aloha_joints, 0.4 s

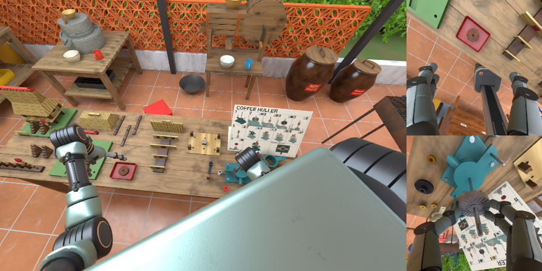R joints -29 11 117 -13 -78 -5, 306 -365 937, 20 -37 -91, 96 24 12, 44, tips 0 -31 145, 12 34 147, -12 26 146. L joints 24 0 79 0 -103 90, 545 237 1011, 0 0 -100, 0 -100 0, 126, tips 0 75 145, 12 -74 147, -12 -74 147. Torso joints 933. Base. Head -26 57. Camera 116 -31 1680, 48 -23 -84, -44 -90 0
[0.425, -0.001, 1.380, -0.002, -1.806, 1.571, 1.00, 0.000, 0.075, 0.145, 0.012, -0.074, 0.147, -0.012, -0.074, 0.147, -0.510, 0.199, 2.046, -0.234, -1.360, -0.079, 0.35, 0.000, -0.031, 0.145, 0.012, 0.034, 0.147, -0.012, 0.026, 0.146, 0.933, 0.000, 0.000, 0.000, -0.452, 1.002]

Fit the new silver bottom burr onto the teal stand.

[0.424, 0.000, 1.382, -0.001, -1.806, 1.571, 1.00, 0.000, 0.075, 0.145, 0.012, -0.074, 0.147, -0.012, -0.074, 0.147, -0.463, 0.140, 1.808, -0.293, -1.165, -0.055, 0.23, 0.000, 0.003, 0.132, 0.012, -0.002, 0.133, -0.012, 0.003, 0.137, 0.933, 0.000, 0.000, 0.000, -0.451, 1.002]
